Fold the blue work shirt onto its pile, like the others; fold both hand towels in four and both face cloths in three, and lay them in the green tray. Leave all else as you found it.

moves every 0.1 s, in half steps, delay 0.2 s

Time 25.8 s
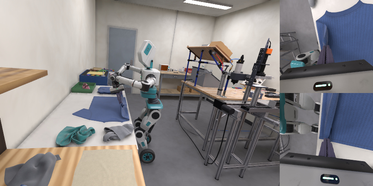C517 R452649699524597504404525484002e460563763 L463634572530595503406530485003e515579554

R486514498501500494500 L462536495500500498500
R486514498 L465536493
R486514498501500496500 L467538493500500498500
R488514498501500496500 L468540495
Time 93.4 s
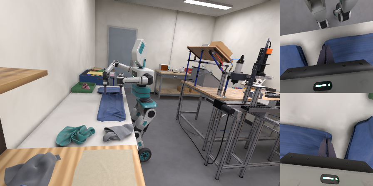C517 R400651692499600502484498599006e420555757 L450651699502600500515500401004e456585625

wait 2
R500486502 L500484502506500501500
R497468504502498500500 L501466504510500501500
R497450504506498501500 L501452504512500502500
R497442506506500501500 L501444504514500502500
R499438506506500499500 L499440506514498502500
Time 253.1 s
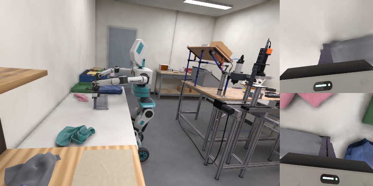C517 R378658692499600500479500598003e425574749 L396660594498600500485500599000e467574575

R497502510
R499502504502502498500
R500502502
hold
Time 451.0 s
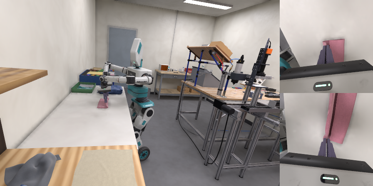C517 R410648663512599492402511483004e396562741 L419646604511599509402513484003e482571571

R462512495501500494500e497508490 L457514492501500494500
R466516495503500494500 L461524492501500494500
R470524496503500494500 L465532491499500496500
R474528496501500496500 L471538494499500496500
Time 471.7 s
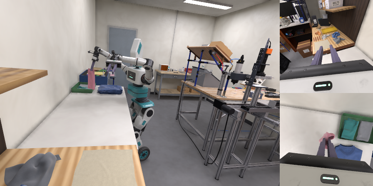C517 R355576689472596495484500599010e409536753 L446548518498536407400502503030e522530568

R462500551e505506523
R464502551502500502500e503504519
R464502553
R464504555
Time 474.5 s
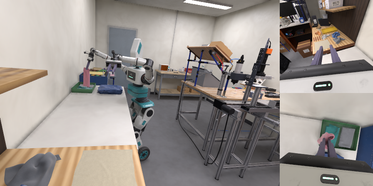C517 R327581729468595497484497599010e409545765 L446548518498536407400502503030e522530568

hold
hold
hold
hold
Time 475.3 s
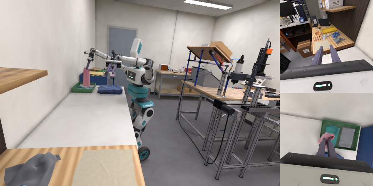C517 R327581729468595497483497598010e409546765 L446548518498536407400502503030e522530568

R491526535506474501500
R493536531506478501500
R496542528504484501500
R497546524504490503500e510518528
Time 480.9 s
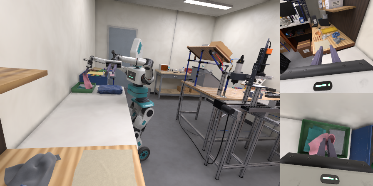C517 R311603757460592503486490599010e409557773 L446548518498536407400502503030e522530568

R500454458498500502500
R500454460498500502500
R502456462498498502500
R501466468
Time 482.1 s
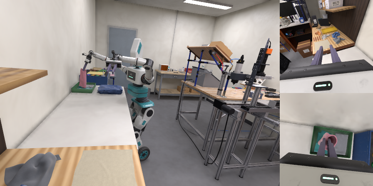C517 R311587742459591500485493599010e406550764 L446548518498536407400502503030e522530568

hold
hold
hold
hold
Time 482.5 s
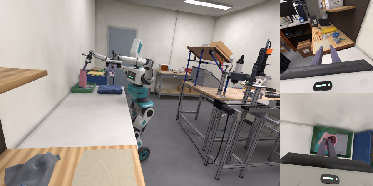C517 R311587742459591500485493599010e406550764 L446548518498536407400502503030e522530568

hold
hold
hold
hold
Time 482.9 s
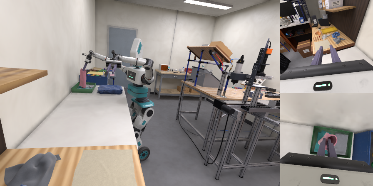C517 R311587742459591500485493599010e406550764 L446548518498536407400502503030e522530568

hold
hold
hold
hold
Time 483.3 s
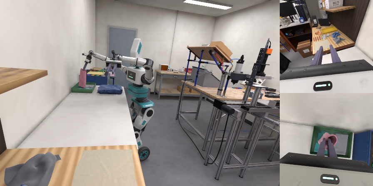C517 R311587742459591500485493599010e406550764 L446548518498536407400502503030e522530568

hold
R512502498
R525506496502498500500
R533514499502496498500
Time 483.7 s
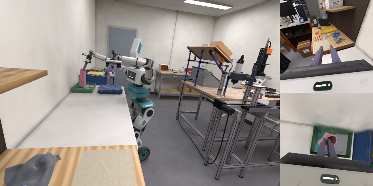C517 R312587741459591500485493599010e407550766 L446549518498536407400502503030e522530568

R535522499502494498500
R523532505e517514535
R510542514e512514526
R503544521
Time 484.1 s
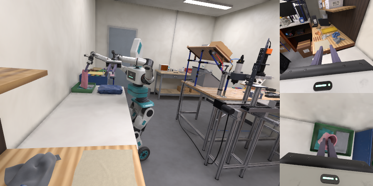C517 R319592742459591501482491598010e410553774 L446548518498536407400502503030e522530568

R501542524
R498538528502500500500
R498534530502502500500
R495532534
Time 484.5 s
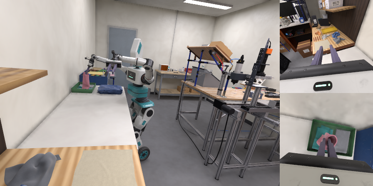C517 R319601747459591501482491598010e412557778 L446548518498536407400502503030e522530568

R493530535502502500500
R494522529
R497512520
R499504510
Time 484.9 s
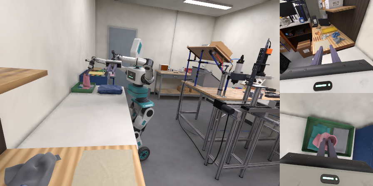C517 R318608754459591502483490598010e413561781 L446548518498536407400502503030e522530568

hold
hold
R500500500
hold
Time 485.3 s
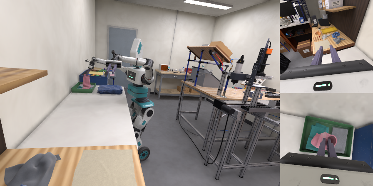C517 R317608755459591502484490598010e413561781 L446548518498536407400502503030e522530568

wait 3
R499508510502502500500
R497518524502504498500
R497528534502504498500
R496532540502504498500
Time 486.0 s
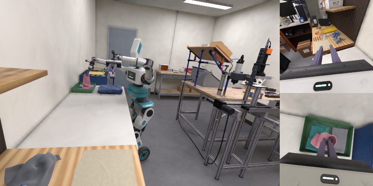C517 R317610757459591504485489598010e413562782 L446548518498536407400502503030e522530568

R496534544502504500500
R496534544502504500500
R498534542504506499500
R498534540504506499500
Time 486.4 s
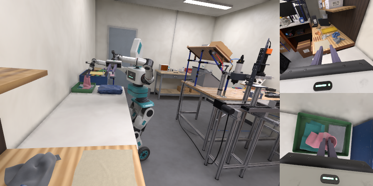C517 R316617766460591506488488599010e414565784 L446548518498536407400502503030e522530568

R498534540502504500500
R498534542502504500500
R498534542502504500500
R500536540504504499500
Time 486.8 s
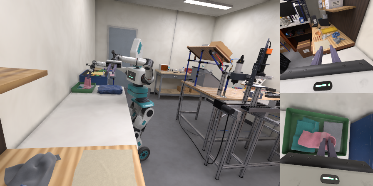C517 R316624775461592509491486599010e415567785 L446548518498536407400502503030e522530568

R500534540
R500534542502504500500
R500536542502504500500
R498536540502504500500
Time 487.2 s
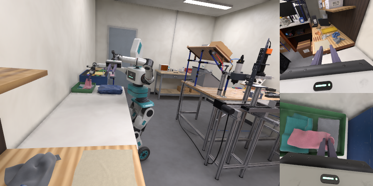C517 R316632784462592512494484599010e416570786 L446548518498536407400502503030e522530568

R498536538502504500500
R498538538502504498500
R500538538502504498500
R499536534
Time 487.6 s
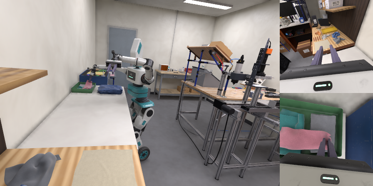C517 R315640793463592514497483599010e415572785 L446548518498536407400502503030e522530568

R500528528502502500500
R501520518
R501510510
hold
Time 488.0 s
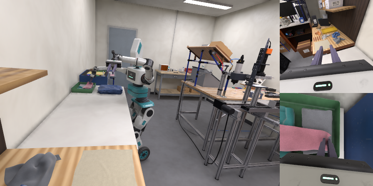C517 R315648800464592516499482598010e414574785 L446548518498536407400502503030e522530568

hold
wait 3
R500500500500500500524
hold
hold
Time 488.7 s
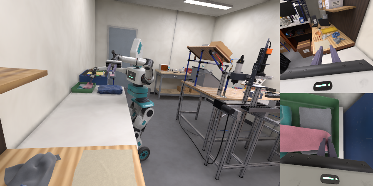C517 R315648801464592516499482598010e414574785 L446548518498536407400502503030e522530568

hold
hold
hold
hold
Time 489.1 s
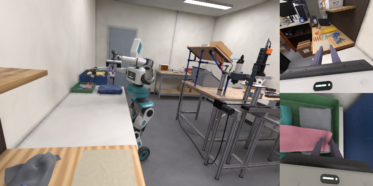C517 R315648801464592516499482598034e414574785 L446548518498536407400502503030e522530568

R501490504
R501472510
R503452507
R508438497498498500500
R514430490498496498500
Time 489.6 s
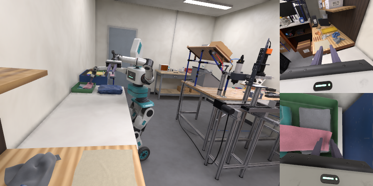C517 R316644802464592516499482598034e415573786 L446548518498536407400502503030e522530568

R518430486
R517432480498498498500
R520436477496496497500
R520438471494494499500
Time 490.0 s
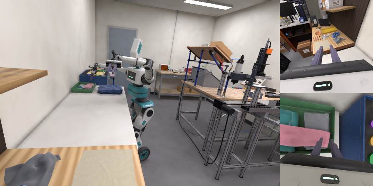C517 R319629800464592515497483598034e418570789 L446548518498536407400502503030e522530568

R521438467494494499500
R522442463496494497500
R522446459496494497500
R522448457494494497500e506484501
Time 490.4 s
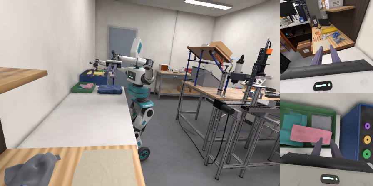C517 R323615793464593509492487599034e421569791 L446548518498536407400502503030e522530568

R523450453494494499500
R525452451496494499500
R528456449496494497500
R523464455496496497500
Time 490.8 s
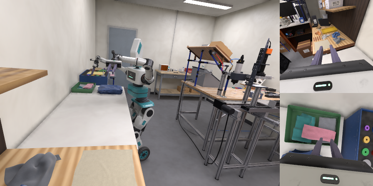C517 R329603783464593505488490599034e422567791 L446548518498536407400502503030e522530568

R515476466
R509488481498498500500
hold
hold
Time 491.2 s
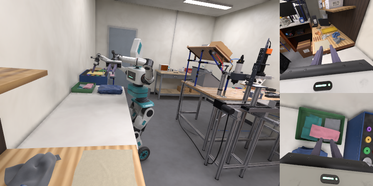C517 R333596774465594502485492599034e422565791 L446548518498536407400502503030e522530568

hold
R512500488500496498500 L515516494510500503540e521502495
R528498474503490496500 L532534487520500505540
R542496464503484494500 L549550481527500506540
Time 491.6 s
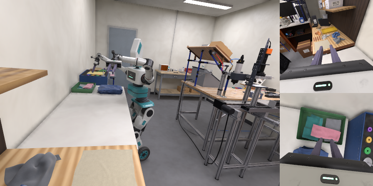C517 R333596774465594502484493598034e422566791 L446549518498537407400501503030e523530568

R547496456503482494500 L559560480533500507540
R549498457505480495500 L561562483535500509540
R549498457505480493500 L561562485535500509540
R546498458503480492500 L562562491533500507540
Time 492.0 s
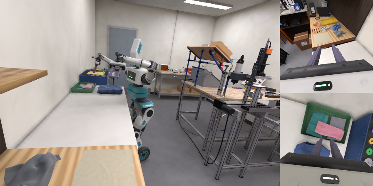C517 R343596765468595500472491596034e424568793 L458560514495556417400495503069e537538562

R545500458503480492500 L562560493533498507500
R544500460503480492500 L563556499535498507500
R542500460503480492500 L564556503535496509500
R540500459503478494500 L566554508531490511500
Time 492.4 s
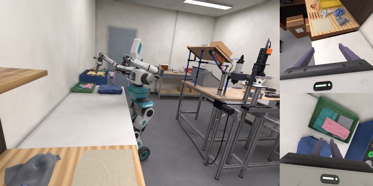C517 R353595756473596499457489590034e424568794 L471574512491575434401488500110e550550558

R538500461503474494500 L568552508529484510500
R538502463503474494500 L569550510529482512500
R536502463503474494500 L571548510529482512500
R536502463505474497500e500488498 L572548508529480512500
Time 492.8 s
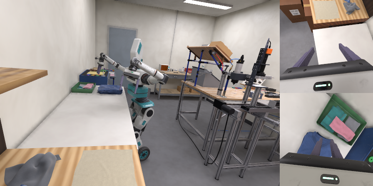C517 R362595747477597497441488580034e424568793 L486586513488587452403480488110e561564558

R536502463505474497500 L572546508529480510500
R535500465503474494500 L571546510529482510500
R535502467503474494500 L569546512527482512500
R535504465503474496500 L567548512527482512500e535554523
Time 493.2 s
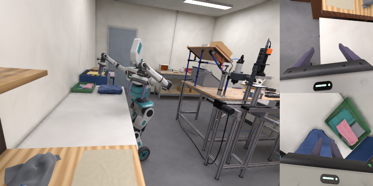C517 R370596739480598496426488566034e424566793 L502597516484594470408475470110e570577561

R535504465503474496500 L565550511529482510500e538538528
R535502465503474494500 L561550511529482510500e534530527
R533502464503474494500 L555550510527480512500e538526532
R534504462502474498500 L551550513525478512500e538522534
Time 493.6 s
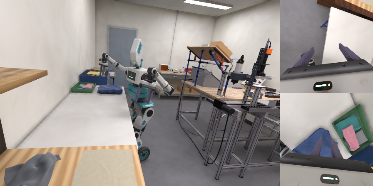C517 R378596731484599495414488550034e422564791 L517608519478597488416475452110e579588567

R536504463502472500500 L548552517523478509500e541514538
R536502463502472500500 L545554523523476509500e542510543
R534502460502472500500 L542554528523476511500e545508549
R534504460502472500500 L541554534523476511500e547502553
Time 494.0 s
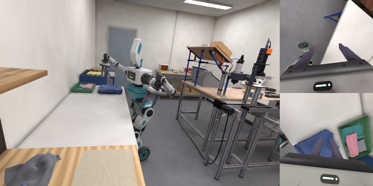C517 R385597723486599495406488531034e421561789 L528619522470595502427479435110e588591576

R534504460502472500500 L541556540523476511500e546498557
R534502460502472500500 L538556544523476511500e542502561
R534502460502472500500 L537558548525476512500
R534504460502472500500 L535558550525476512500
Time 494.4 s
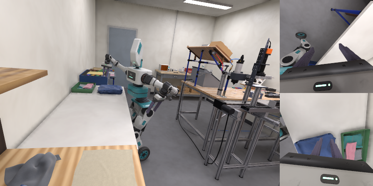C517 R393598714486599494401487509034e418557785 L537632531460591512443486419110e598592589

R534506460502472500500 L531556549523476511500
R527504468500478500500 L522546542517482509500
R517502478500486500500 L512532528511488506500
R508502489 L506516513
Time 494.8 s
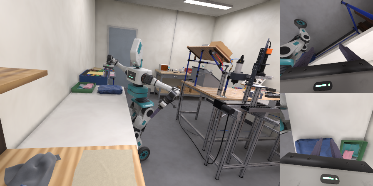C517 R401599705487599493402486488034e416553781 L544644541449584519460496408110e603597601

R502502498500498500500
hold
L500500500502500500500
hold
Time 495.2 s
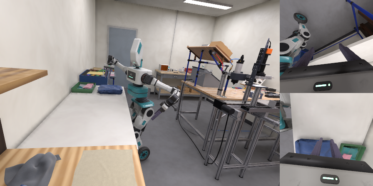C517 R402599703487599493402486484034e415553780 L545648544447582520463499407110e603598603

hold
L509502495497498492500
L520508489495494481500
L531512484494490475500
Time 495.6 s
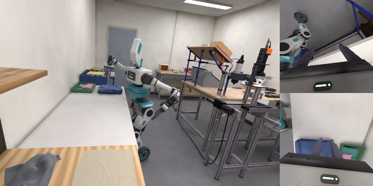C517 R402599703487599492402486484034e415553780 L546648544447583520464500407110e603597602

L539514483492488471500
L541514482492486469500e506482503
L541514484492486469500e504484501
L542512486492488469500
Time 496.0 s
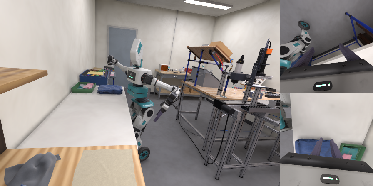C517 R402599703487599492402486484034e415553780 L553650541464592512471501404110e604593603

L544510488492488469500
L544508488490486468500
L546508489491486466500
L548506493493486467500
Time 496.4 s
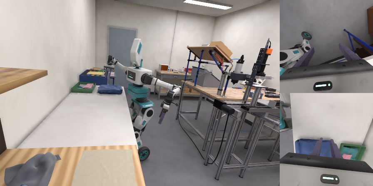C517 R402599703487599492402486484034e415553780 L563653537486599504482501402110e605588603

L547504495494488469500
L547502499496488469500e497484490
L548500501499488467500e494484483
L550496503503486468500e491480477
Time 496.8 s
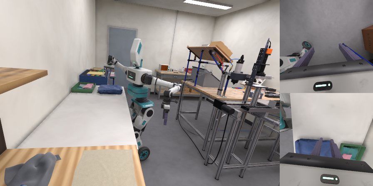C517 R402599703487599492402486484034e415553780 L574654536511599499492500400110e605583601

L550496505507486469500e488478470
Re504494503 L552496506507486469500e486482470
L550496505507486469500
L552494506507486469500e479472463
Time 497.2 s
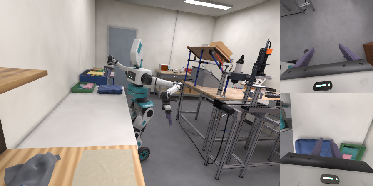C517 R402599703487599492402486484034e416553780 L585653537535594504503503400110e603579596

L554494506509486467500e477464460
L551492507509488467500e477464464
L553492510507488469500e475472464
L553490510507486469500e476482468
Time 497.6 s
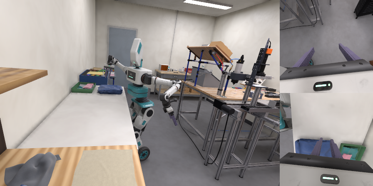C517 R402599703487599493402486484034e416552780 L597651538555582514515507401110e599572588

L551490509507486469500e473484466
L551490511507486469500e471486465
L553488514507486469500
L555486514507488469500
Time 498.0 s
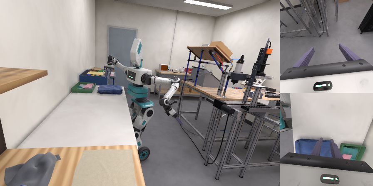C517 R402599703487599492402486484034e416552780 L608649541571566525527507404110e593568580

L555484514507488469500
L554482518507486469500
L550482517507486469500
L538486514506490475500
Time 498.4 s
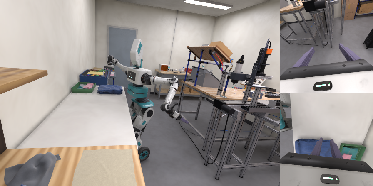C517 R402599703487599492402486484034e416552780 L621646544582545536538505408110e588569575

L527490510504494484500
R500500500 L513494506501498492500
hold
hold
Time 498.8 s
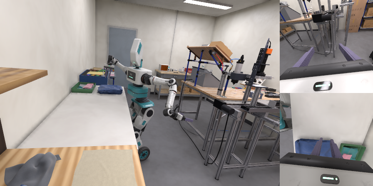C517 R402599703487599492402486484034e416552780 L628643547585530544546501411110e585571571

hold
R500498498498502500503 L496502489499504508460
R500498498498506502500 L487504478495508518460
R498498498498510502500 L478506471494510525460
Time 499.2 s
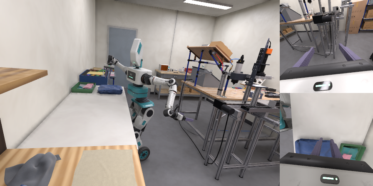C517 R402599703487599492402486484034e416552780 L628643547585530543545501411110e585571572

R499498496498512502496 L470504467494512529460
R499496496496512501500 L464502469491512531472e528492530
R499496496496512501500 L462500470491512531500
R498496498497512504500 L460500472493514531500
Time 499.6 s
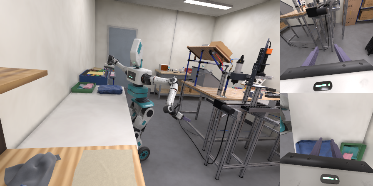C517 R402598702486599492402485492036e416552780 L623644540580549534537505407068e590568577

R499496496497512504500 L453500473493514531500
R499496496498512502500 L449496476491514533500
R499498496498512502500 L446494480491512533500
R498496498496512501500 L444494482491512531500
